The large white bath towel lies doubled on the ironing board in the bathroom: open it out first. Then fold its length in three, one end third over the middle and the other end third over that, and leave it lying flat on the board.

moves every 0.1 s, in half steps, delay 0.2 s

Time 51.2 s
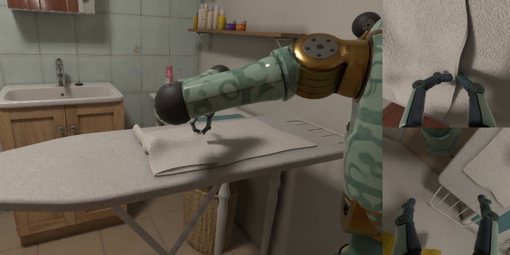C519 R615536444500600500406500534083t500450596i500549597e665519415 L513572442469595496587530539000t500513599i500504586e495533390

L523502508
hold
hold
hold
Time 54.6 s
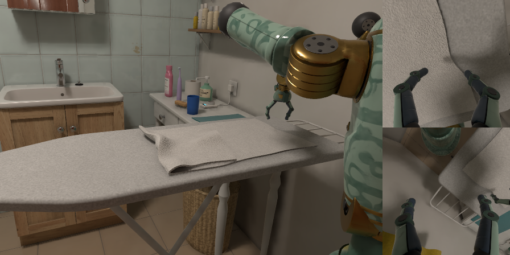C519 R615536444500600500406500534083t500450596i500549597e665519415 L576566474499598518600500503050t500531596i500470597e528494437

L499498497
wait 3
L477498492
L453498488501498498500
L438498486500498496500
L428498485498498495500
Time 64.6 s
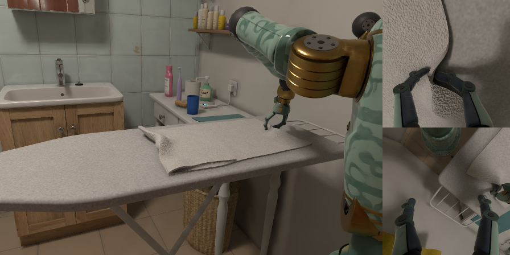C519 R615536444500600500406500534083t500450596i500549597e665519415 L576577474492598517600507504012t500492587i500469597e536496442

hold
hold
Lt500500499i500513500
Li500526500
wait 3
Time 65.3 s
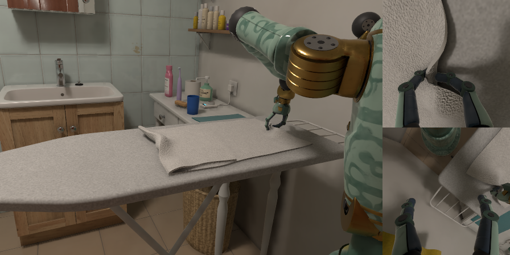C519 R615536444500600500406500534083t500450596i500549597e665519415 L576577474492598518600507504002t500491585i500478599e536496442

L503502497500500500500
Lt500500501
hold
hold
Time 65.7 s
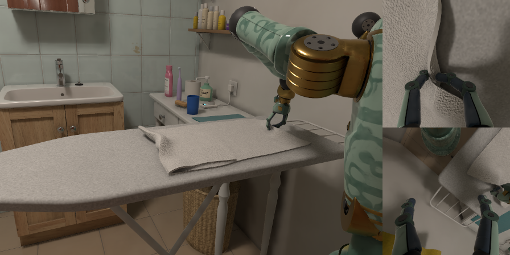C519 R615536444500600500406500534083t500450596i500549597e665519415 L576577474491598518600508504001t500492586i500480600e536496442

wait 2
L495492496500494496500t500499499
L490484493500488491500
L484478491499484488500
L483476488499482487500
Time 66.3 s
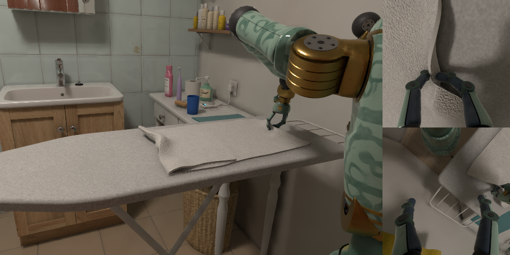C519 R615536444500600500406500534083t500450596i500549597e665519415 L575576474492598517600507506000t500492587i500483599e535496441

L483478488499482487500e504450482
L470474489500480485500e504438476
L457470488500480480500e458472462
L445476482498492475500
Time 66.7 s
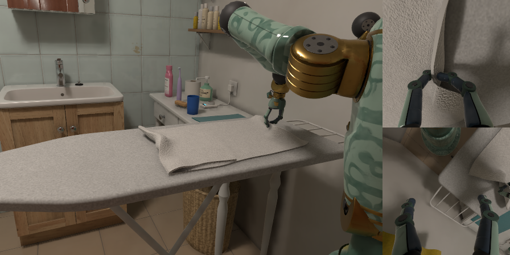C519 R615536444500600500406500534083t500450596i500549597e665519415 L571571473501599516598496521000t500493587i500485599e530487435

L436480480497504472500t500498499
L434484477500510476500
L433488474504510480500
L444494477505508485500t500498499
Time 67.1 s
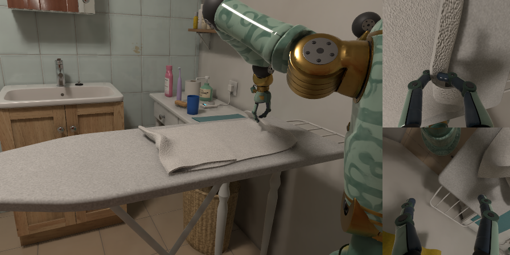C519 R615536444500600500406500534083t500450596i500549597e665519415 L558566469519597515594478525000t500493587i500485599e509494421

L460498482501506487500
L477496488501504492500
L491496491
Lt500498499
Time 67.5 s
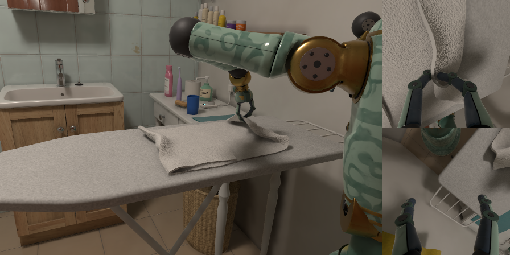C519 R615536444500600500406500534083t500450596i500549597e665519415 L548565465531594515592466519000t500494587i500485599e499505410

Lt500497498
hold
hold
hold
L487500490500504496500
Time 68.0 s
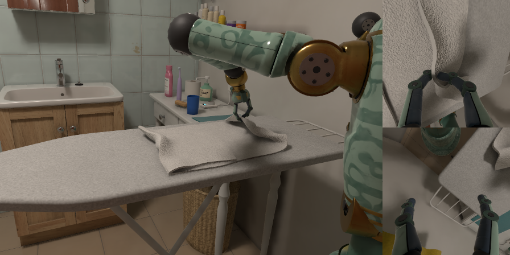C519 R615536444500600500406500534083t500450596i500549597e665519415 L547565465531594516592466518000t500494588i500485599e499504409

L475502482500508489500
L464502477503508484500
L455504473505508485500t500498499
L451504472503506488500
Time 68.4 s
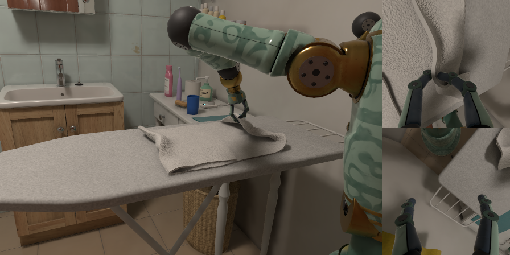C519 R615536444500600500406500534083t500450596i500549597e665519415 L542566462539591515590459514000t500494588i500485599e499499406

L456506472
L462506472501502498500
L470504478501500498500
L484500486
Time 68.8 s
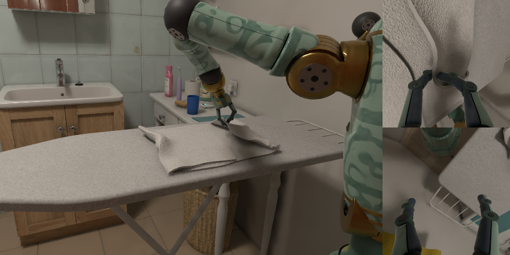C519 R615536444500600500406500534083t500450596i500549597e665519415 L533568457545588515588454511000t500494588i500485599e498495400

L494498493
hold
Lt500497498
hold
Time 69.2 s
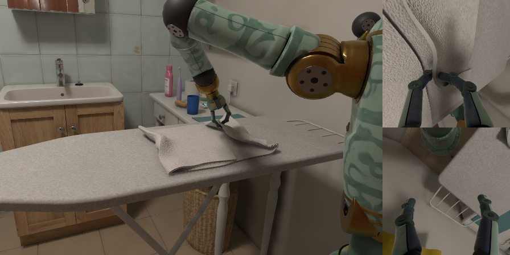C519 R615536444500600500406500534083t500450596i500549597e665519415 L530568455545588515588453511000t500494588i500485599e497494398

hold
L500494496500496509500
L497492492501490518500
L494490489502484525500
L489490486500482529500t500498499
L486490487500482529500
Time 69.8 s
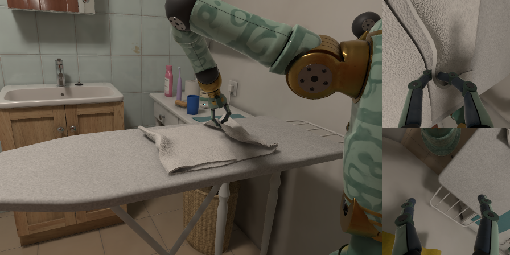C519 R615536444500600500406500534083t500450596i500549597e665519415 L529567454533593518592464518000t500494588i500485599e500488399

L482490486502482529500
L478494479500482529500
L474496475499482528500
L463496470497484527500t500498498
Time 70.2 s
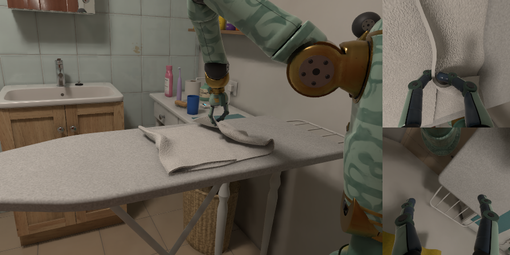C519 R615536444500600500406500534083t500450596i500549597e665519415 L524566451509597521594484530000t500494587i500485599e510474404

L456498467494486524500t500497498
L455498469495488517500
L462498472496490514500
L478498481
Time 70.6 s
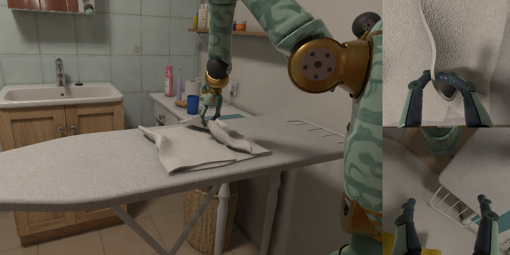C519 R615536444500600500406500534083t500450596i500549597e665519415 L515565445490598518591502541000t500494587i500485599e522466410

Lt500498499
hold
hold
Lt500498500
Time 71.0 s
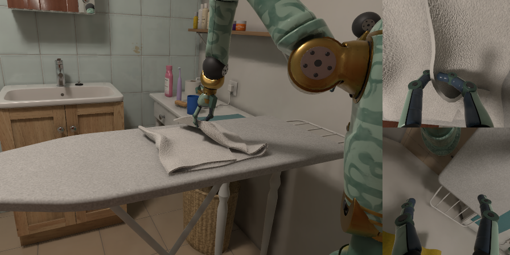C519 R615536444500600500406500534083t500450596i500549597e665519415 L512565443487598517590505543000t500493587i500485599e524465411

hold
Le511500514
L502500496e512500516
Lt500498498e505502509
Le499502502
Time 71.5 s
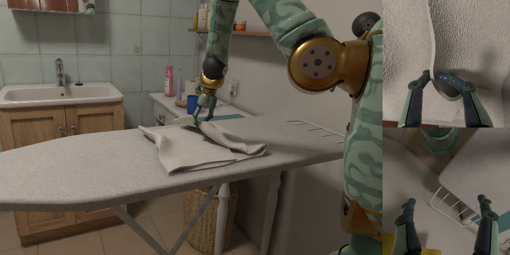C519 R615536444500600500406500534083t500450596i500549597e665519415 L512566443487598517590505543000t500493587i500485599e525465412

Le497502501
Le497502501
Le499502502
Le499502502
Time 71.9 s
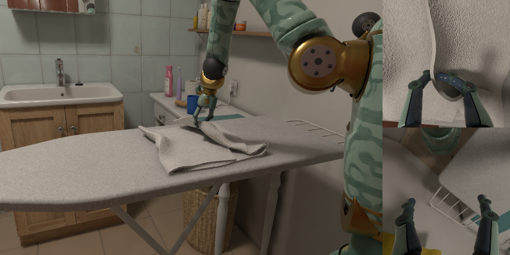C519 R615536444500600500406500534083t500450596i500549597e665519415 L512566443487598517590505543000t500494587i500485599e526465413

L489498491501500498500
L468500479499500493500
L448504468498502486500t500498499
L436506461497504481500
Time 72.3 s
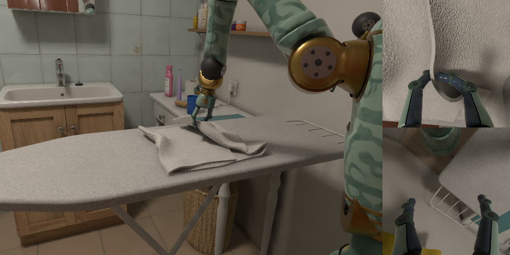C519 R615536444500600500406500534083t500450596i500549597e665519415 L509566441489598516590503543000t500494587i500485599e518467406

L434508457499504478500t500498500
L433510459501504474500
L441508465502504477500
L456506472503504484500
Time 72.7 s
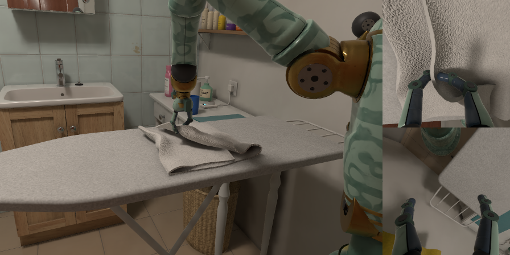C519 R615536444500600500406500534083t500450596i500549597e665519415 L494568433506599515590488541000t500494587i500485599e501480383

L475502482502504490500
L490500493t500497498
hold
hold
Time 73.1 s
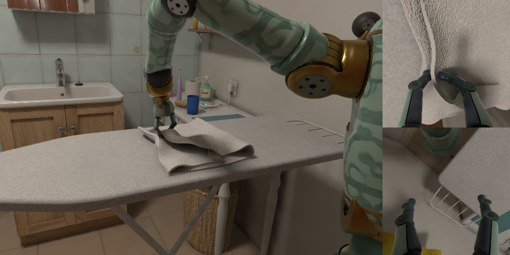C519 R615536444500600500406500534083t500450596i500549597e665519415 L488569429516597516590479538000t500494588i500485599e498485377

hold
hold
hold
L501496498t500498499
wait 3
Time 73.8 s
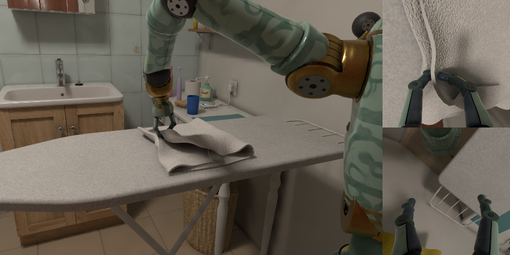C519 R615536444500600500406500534083t500450596i500549597e665519415 L488569430515597516590479538000t500494588i500485599e498486377

Lt500522509i500500497
Lt500542507i500487496
Lt500550503i500480496
Lt500525500i500483499
L498496495t500503500i500492500
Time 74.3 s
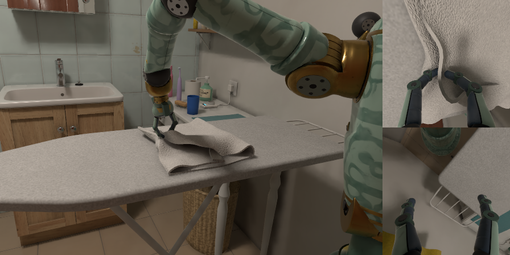C519 R615536444500600500406500534083t500450596i500549597e665519415 L488569429515597516590479538028t500521596i500481597e498486377

L494492493t500492502
L489486491
L486476492
L488462492
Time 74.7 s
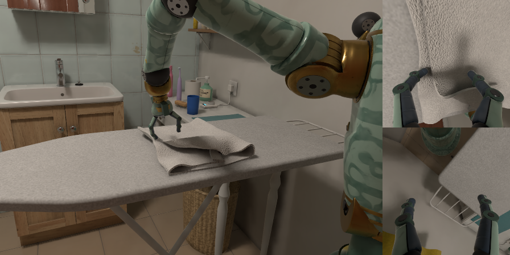C519 R615536444500600500406500534083t500450596i500549597e665519415 L487568429515597516590479539052t500533596i500470596e499485376

L495456491500498500500
L510468493499492502500
L527486494496486505500
L538494493495478506500
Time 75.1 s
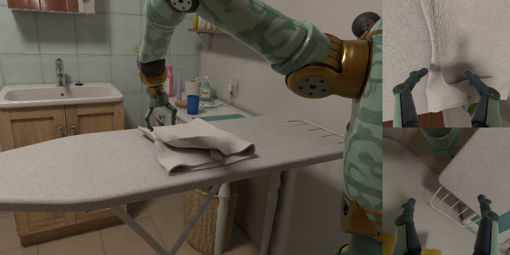C519 R615536444500600500406500534083t500450596i500549597e665519415 L485561428515597517589480540050t500531596i500470596e501482373

L548496491494474508500
L551494490494472508500
L552494490494472508500
L552494492494472508500
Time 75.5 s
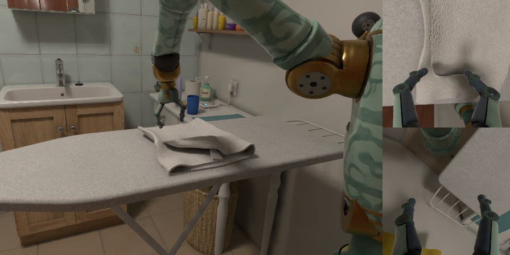C519 R615536444500600500406500534083t500450596i500549597e665519415 L493560426507599514582486555050t500531597i500470596e507472377

L552494492492470508500
L551494490492470508500e544464548
L551496490495472506500e522482519
L541496492496478505500e503498499
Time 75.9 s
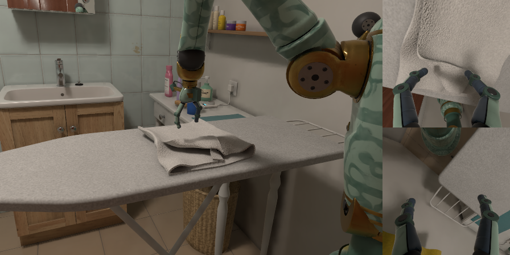C519 R615536444500600500406500534083t500450596i500549597e665519415 L504559425498600509569495573050t500531597i500470596e517462388

L527496493496484505500e497502497
L513496495498492504500e497502501
L505498498e499500502
hold
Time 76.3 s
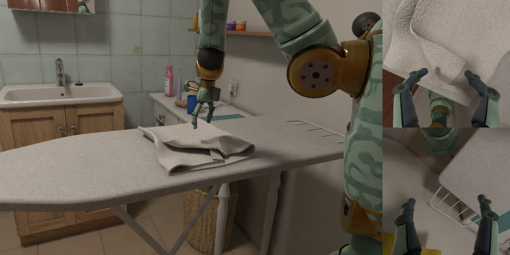C519 R615536444500600500406500534083t500450596i500549597e665519415 L512558424493600505558500582050t500531597i500470596e517462387

hold
L505506498496500498500
L512514497492502499500
L516520498490504498500
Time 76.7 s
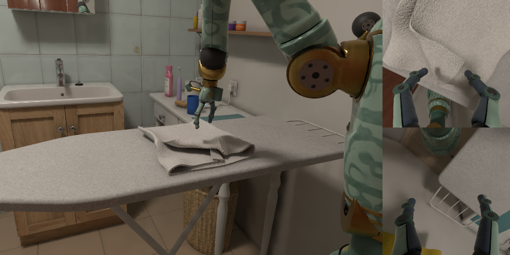C519 R615536444500600500406500534083t500450596i500549597e665519415 L512558424493600505557500582050t500531597i500470596e517462388

L520524500488506497500
L518522499490504498500
L512514499492504499500
L508506497
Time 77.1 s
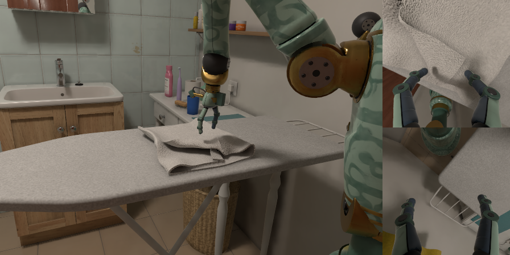C519 R615536444500600500406500534083t500450596i500549597e665519415 L516563424495600497560506580050t500531597i500470596e515465395

hold
hold
hold
L500508500497500503500
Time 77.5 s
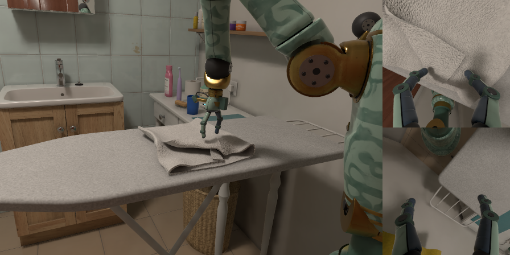C519 R615536444500600500406500534083t500450596i500549597e665519415 L517565424495600494561507579050t500531597i500470596e515466397

L499518502492500508500
L501518503492500508500
L502514501493500506500e508510536
L501508498e506506525
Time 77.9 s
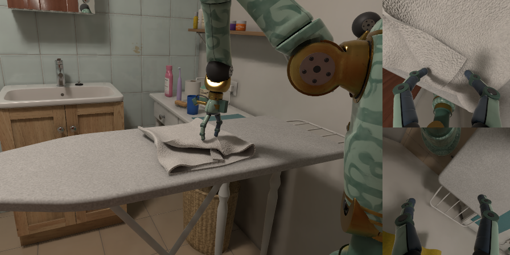C519 R615536444500600500406500534083t500450596i500549597e665519415 L517567425492599491561513578050t500531597i500470596e516467401

Lt500496500i500511500
Lt500487499i500523496
Lt500479496i500532490
Lt500483496i500522493
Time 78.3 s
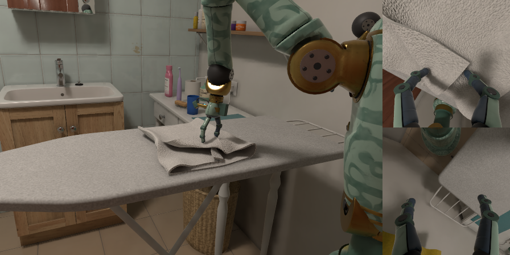C519 R615536444500600500406500534083t500450596i500549597e665519415 L517569425490599488560515578038t500527596i500478596e517468406

Lt500490497i500511497
Lt500496500i500501503
Lt500499502i500498504
Lt500500501i500497503
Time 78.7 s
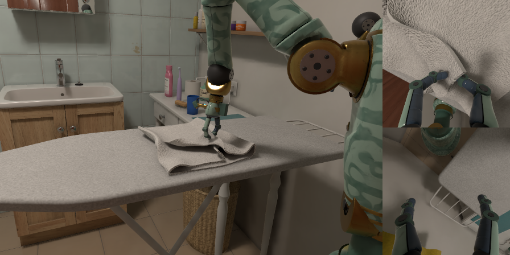C519 R615536444500600500406500534083t500450596i500549597e665519415 L516569425490599488560515578003t500512594i500497591e517468406

Lt500500501i500498502
hold
Lt500500501i500498502
hold
